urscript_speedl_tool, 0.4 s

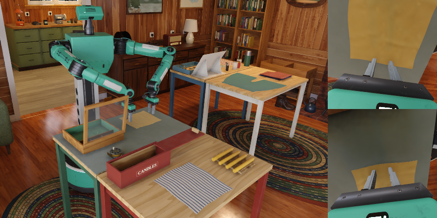R -224 881 1859, 0 100 1, -67 -1 74, 36. L -66 879 2000, -3 100 -4, -67 0 74, 36. Base. Camera 1696, 1 39 92, 100 -4 0

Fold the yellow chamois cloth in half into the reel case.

speedl(in_tool([0.003, 0.001, 0.056, 0.00, 0.00, -0.01]), a=5) # right
rq_move(171) # right
speedl(in_tool([-0.003, 0.004, 0.058, 0.00, 0.00, -0.01]), a=5) # left
rq_move(171) # left
set_base([0.000, 0.000, 0.000])
